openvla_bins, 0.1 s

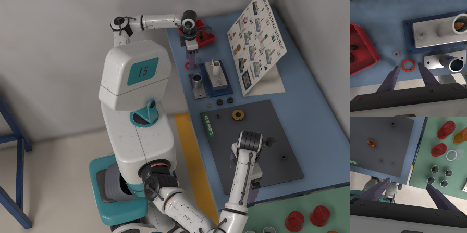R 228 224 1376, 4 59 81, 32 76 -57, 128. L 72 -260 1927, 4 59 81, 20 78 -59, 66. Base. Camera 1425, -4 -59 -81

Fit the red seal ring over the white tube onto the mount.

128 128 128 128 128 128 255 128 130 131 128 128 128 132 128 128 128
